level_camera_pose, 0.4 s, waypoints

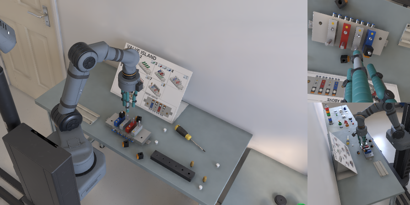R -45 1091 1093, 0 100 0, -91 0 -41, 38. Base. Camera 2087, 5 69 72, 100 -7 0
R489773523500600500409500459038 B500500500

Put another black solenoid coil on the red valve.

R499779526500600500452500412038
